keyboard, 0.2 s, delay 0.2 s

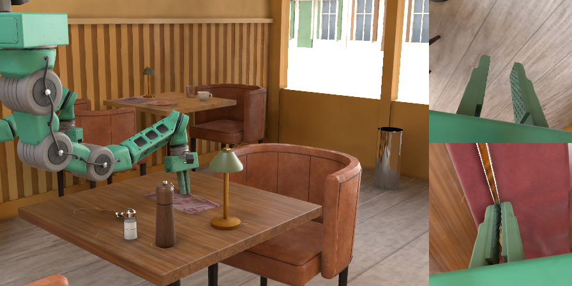R -96 587 1803, 13 98 -15, -75 0 -66, 6. L -544 539 2022, 0 100 0, -93 0 38, 28. Base. Camera 1351, 0 22 98, 100 0 0

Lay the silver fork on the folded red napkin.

R> f1 x6
